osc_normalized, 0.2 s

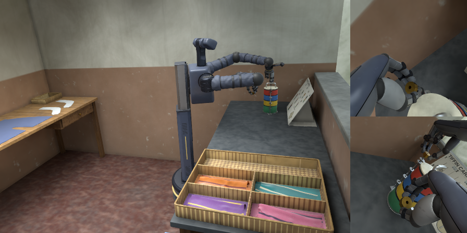R 470 113 962, 22 11 -97, 87 42 25, 16, tips 15 31 124, 24 63 125, 6 62 125, -10 43 56, -22 42 51. L 643 185 1018, 2 2 -100, -37 -93 -2, 17, tips 16 -29 124, 24 -60 125, 6 -62 125, -10 -43 56, -22 -42 51. Base. Camera -106 -2141 1630, -4 94 -34, 100 1 -8

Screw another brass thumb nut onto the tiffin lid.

[0.000, 0.000, 0.000, 0.000, 0.000, 0.000, 0.98, 0.000, 0.000, 0.000, 0.000, 0.000, 0.000, 0.000, 0.000, 0.000, 0.000, 0.000, 0.000, 0.000, 0.000, 0.000, 0.000, 0.000, -0.006, 0.000, 0.000, 0.000, 0.95, 0.000, 0.000, 0.000, 0.000, 0.000, 0.000, 0.000, 0.000, 0.000, 0.000, 0.000, 0.000, 0.000, 0.000, 0.000, 0.000, 0.000, 0.000]
